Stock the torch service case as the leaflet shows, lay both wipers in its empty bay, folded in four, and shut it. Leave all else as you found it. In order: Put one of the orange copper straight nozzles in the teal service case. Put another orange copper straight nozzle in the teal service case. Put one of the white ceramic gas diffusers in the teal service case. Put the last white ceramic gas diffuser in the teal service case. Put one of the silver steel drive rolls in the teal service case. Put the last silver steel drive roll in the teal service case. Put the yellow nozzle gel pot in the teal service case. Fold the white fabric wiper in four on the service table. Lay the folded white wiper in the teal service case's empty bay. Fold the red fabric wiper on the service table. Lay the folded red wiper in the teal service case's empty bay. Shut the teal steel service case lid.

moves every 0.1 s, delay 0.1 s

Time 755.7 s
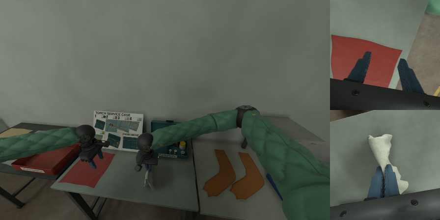C530 R478651342496600501401496511004e600572359 L405646348506600498491499400050e311562268

hold
hold
hold
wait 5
R501498499500498500500
R501498500500497500500
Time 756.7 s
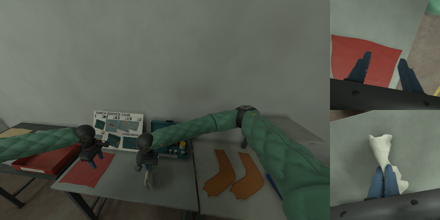C530 R478651342496600501401496511004e600572359 L405646348506600498491499400050e311562268

R501499502500495500500
R501500503500492500500
R502499505500489500500e498496501
R502498507500487500500
R502498508500485501500
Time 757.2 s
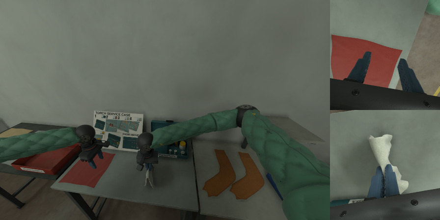C530 R478651344496600500400496499004e600571359 L405646348506600498491499400050e311562268

R502498509500483501500
R503498511500482500500
R502497511500482500500
R501497510500483500500e497495501
R502497509500483500500
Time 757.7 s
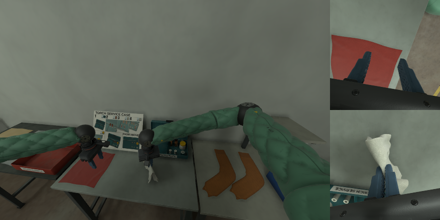C530 R479651349496600498405496469004e601568359 L405646348506600498491499400050e311562268

R502497509501483500500
R503498509501482500500
R503497510500482500500
R503497510500482500500
R503497510500483500500
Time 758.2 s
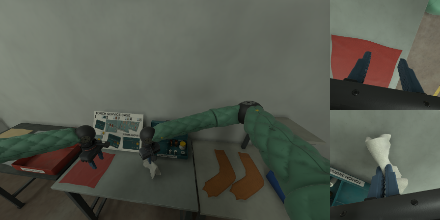C530 R480651355497600497420496440004e602566359 L405647348506600498491499400050e312562268

R503497510500483500500
R502498510500483500500e498497501
R502498510500482500500
R502497510500482500500
R503498510500483501500
